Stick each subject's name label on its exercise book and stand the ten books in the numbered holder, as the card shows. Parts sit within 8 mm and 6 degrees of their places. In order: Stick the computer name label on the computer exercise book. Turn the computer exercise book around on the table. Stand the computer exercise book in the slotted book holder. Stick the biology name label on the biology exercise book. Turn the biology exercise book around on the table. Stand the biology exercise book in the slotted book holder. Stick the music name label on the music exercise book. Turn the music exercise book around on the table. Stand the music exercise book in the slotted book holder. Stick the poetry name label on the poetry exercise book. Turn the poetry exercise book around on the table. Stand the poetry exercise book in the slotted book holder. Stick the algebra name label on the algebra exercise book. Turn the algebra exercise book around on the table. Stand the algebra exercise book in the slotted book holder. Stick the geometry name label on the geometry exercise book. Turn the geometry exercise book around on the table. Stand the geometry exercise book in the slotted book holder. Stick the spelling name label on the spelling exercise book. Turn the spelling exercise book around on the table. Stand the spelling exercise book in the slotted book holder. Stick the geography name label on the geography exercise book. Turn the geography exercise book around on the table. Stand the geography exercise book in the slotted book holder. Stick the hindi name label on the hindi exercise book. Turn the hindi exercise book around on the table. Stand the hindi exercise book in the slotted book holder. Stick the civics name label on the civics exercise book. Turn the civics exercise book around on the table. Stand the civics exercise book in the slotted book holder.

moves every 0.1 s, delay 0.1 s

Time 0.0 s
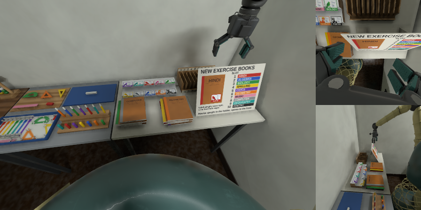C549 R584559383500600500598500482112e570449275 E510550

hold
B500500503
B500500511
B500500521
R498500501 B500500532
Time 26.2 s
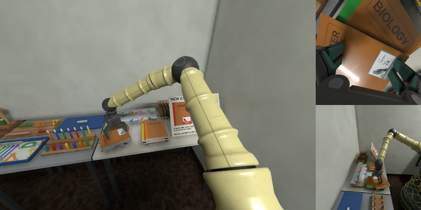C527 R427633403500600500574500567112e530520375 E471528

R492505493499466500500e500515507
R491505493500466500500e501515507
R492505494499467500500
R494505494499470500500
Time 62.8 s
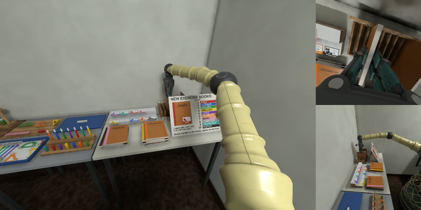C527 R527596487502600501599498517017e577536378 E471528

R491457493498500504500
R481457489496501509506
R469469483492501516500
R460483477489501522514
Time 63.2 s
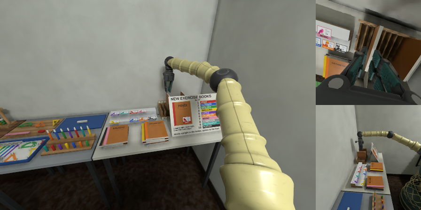C527 R523580485495600498599505516017e576531377 E471528

R455493475488501525500e513516502
R453496474488503526508e517521504
R450500475488508525500e519520502
R447504477488514522500e519519501
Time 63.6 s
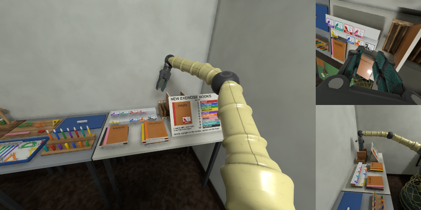C527 R504575474462591483591540510039e580536377 E471528

R445512482488521517500e519517499
R446519487488528512500e517511498
R450525492488534506500e512503497
R456529495489537500500
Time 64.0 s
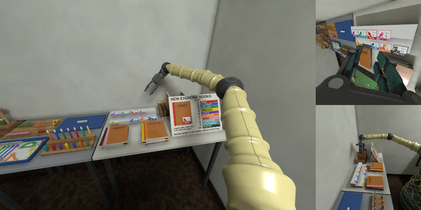C527 R481580467436575485576561476039e587542377 E471528

R467528495491536494500
R478525492493534490500
R489521490496532486500e481457489
R497519490498530483500
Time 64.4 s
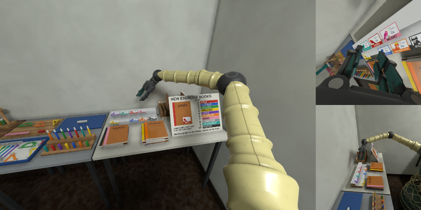C527 R466592465440579508555549433039e584533375 E471528

R502518491500528482500
R505518491502527482500
R506523493504526482500e443453482
R506527497505524484500e437464485
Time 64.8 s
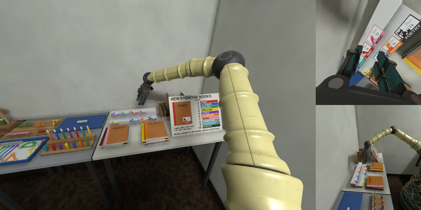C527 R466600461468591527533537413039e569511368 E471528

R504529502505518488500e447481492
R502527505504510493500
R502517504502504497500
R501506501
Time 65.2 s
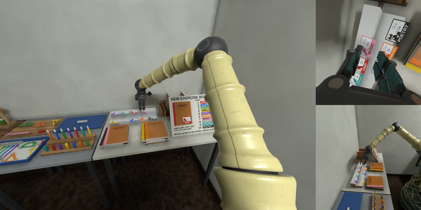C527 R468611462492592538516539409039e549502365 E471528

hold
hold
R499511504
R500523509
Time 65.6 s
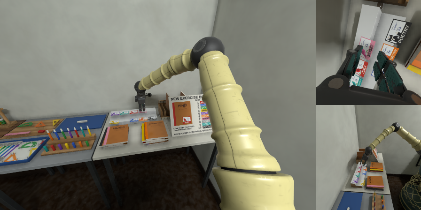C527 R468613462494592539515539409039e547503365 E471528

R499527511
R498522509e494516510
R498515507
R499511506
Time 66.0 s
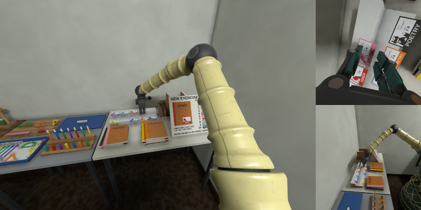C527 R467623466494592538515539409039e543509369 E471528

R499507506
R499502505
R499497504499500500500
R499494503497500499500
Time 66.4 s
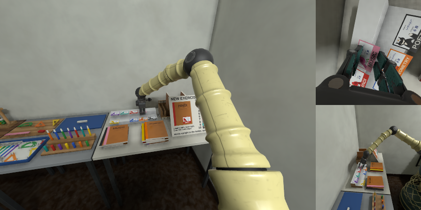C527 R467626469494592538515539409039e542512371 E471528

R499494503492500498500
R499494502487500498500
R500497501490500499500
hold
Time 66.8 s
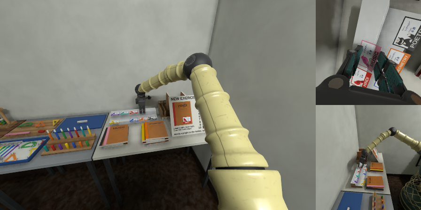C527 R467624470496596528516528405039e543517374 E471528

hold
R499498499500500500476
hold
hold
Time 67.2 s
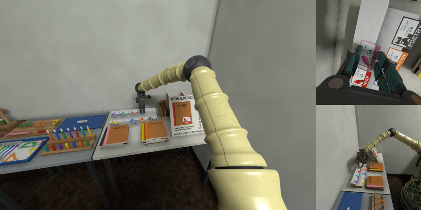C527 R466623470496597524516525404038e543518375 E471528

hold
R500502501499500499500
R500501499494500498500
R500502497487500498485
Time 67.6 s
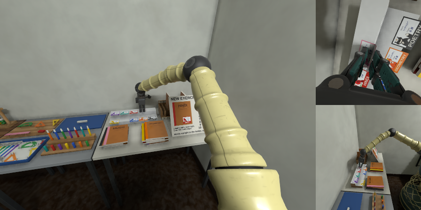C527 R467624470496597523516524404015e542519375 E471528

R499503498486500498500e493525511
R500504500488500498500
R500502500493500499500
hold
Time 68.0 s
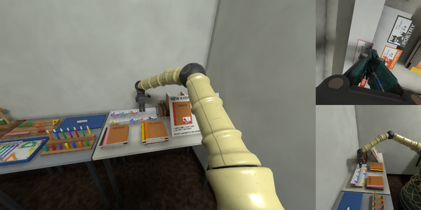C527 R466624469499600505517505402000e539527379 E471528

hold
R499499500501500495500
R498497500502500490500
R497495499503500487500
